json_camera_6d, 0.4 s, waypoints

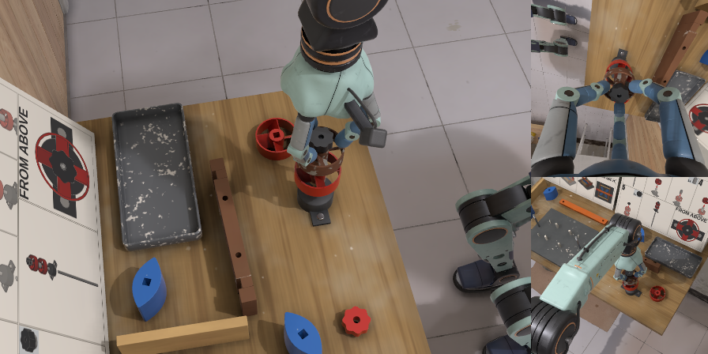R 64 -47 816, 0 51 86, -100 -5 3, 33, tips 0 -24 147, 21 12 147, -21 12 147. Base. Camera 1684, -1 -51 -86
{"arm": {"position": [0.064, -0.047, 0.816], "rotation": [-0.059, 0.857, -0.512, -0.998, -0.049, 0.034], "gripper": 0.033, "thumb": [0.000, -0.024, 0.147], "index": [0.021, 0.012, 0.147], "middle": [-0.021, 0.012, 0.147]}, "base": [0.000, 0.000, 0.000]}

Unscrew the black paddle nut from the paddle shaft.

{"arm": {"position": [0.064, -0.045, 0.817], "rotation": [-0.206, 0.841, -0.501, -0.978, -0.171, 0.116], "gripper": 0.040, "thumb": [0.000, -0.028, 0.147], "index": [0.024, 0.014, 0.147], "middle": [-0.024, 0.014, 0.147]}, "base": [0.000, 0.000, 0.000]}
